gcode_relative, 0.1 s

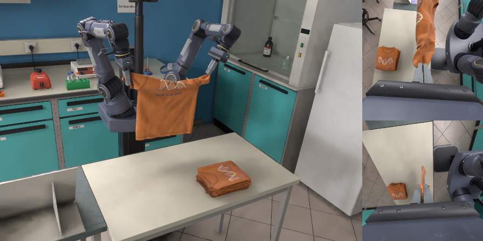R 400 -215 444, 0 17 -98, -100 1 0, 4. L 402 211 457, -1 -50 -87, -100 1 1, 3. Base. Camera 1665 -644 898, -79 44 -43, 47 88 6

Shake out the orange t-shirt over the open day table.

T1 G91 G1 X4.1 Y-1.4 Z30.7 A0.0 B0.0 C0.0 S6.0
T2 G91 G1 X5.2 Y-1.9 Z30.7 A0.0 B0.0 C0.0 S2.3
